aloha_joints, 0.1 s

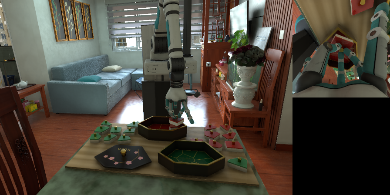R joints -7 32 126 0 23 83, 465 54 125, 0 0 -100, 25 -97 0, 11, tips 0 -13 147, 104 -34 137, 8 11 147, -8 11 147, -101 -32 138. Torso joints 719. Base. Camera 1360 -49 514, -95 -5 -31, -3 100 -5
[-0.131, 0.552, 2.198, 0.002, 0.394, 1.449, 0.07, 0.000, -0.013, 0.147, 0.104, -0.034, 0.137, 0.008, 0.011, 0.147, -0.008, 0.011, 0.147, -0.101, -0.032, 0.138, 0.719, 0.000, 0.000, 0.000]

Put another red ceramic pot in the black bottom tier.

[-0.121, 0.550, 2.205, -0.010, 0.389, 1.647, 0.00, 0.000, -0.008, 0.145, 0.106, -0.034, 0.136, 0.006, 0.009, 0.145, -0.007, 0.008, 0.145, -0.101, -0.032, 0.138, 0.719, 0.000, 0.000, 0.000]
